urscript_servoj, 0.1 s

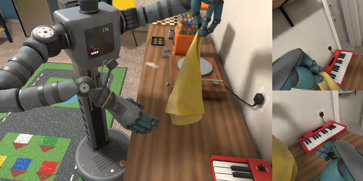R joints 68 59 -75 128 44 -43 105, 454 -22 223, 7 76 -64, 100 -9 0, 60, tips 15 9 124, 21 85 126, 4 85 125, -13 85 122, -28 87 109. L joints 114 52 -63 108 78 -92 62, 469 159 465, 27 -23 -93, -96 -7 -26, 0, tips 15 -41 125, 23 -51 126, 4 -51 126, -12 -47 121, -27 -49 110. Torso joints 738. Camera 773 -328 697, -60 48 -65, 62 78 1
servoj([1.1845, 1.0228, -1.3018, 2.2258, 0.7669, -0.7419, 1.8242]) # right
rq_move(94) # right
set_thumb([0.015, 0.009, 0.124]) # right
set_index([0.021, 0.085, 0.126]) # right
set_middle([0.004, 0.085, 0.125]) # right
set_ring([-0.013, 0.085, 0.122]) # right
set_little([-0.028, 0.087, 0.109]) # right
servoj([1.9893, 0.9018, -1.0978, 1.8843, 1.3695, -1.6023, 1.0908]) # left
rq_move(255) # left
set_thumb([0.015, -0.041, 0.125]) # left
set_index([0.023, -0.051, 0.126]) # left
set_middle([0.004, -0.051, 0.126]) # left
set_ring([-0.012, -0.047, 0.121]) # left
set_little([-0.027, -0.049, 0.110]) # left
set_torso([0.738])

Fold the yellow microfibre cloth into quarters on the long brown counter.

set_middle([0.004, 0.084, 0.125]) # right
set_little([-0.028, 0.086, 0.109]) # right
set_thumb([0.019, -0.069, 0.112]) # left
set_index([0.019, -0.035, 0.119]) # left
set_middle([0.004, -0.043, 0.122]) # left
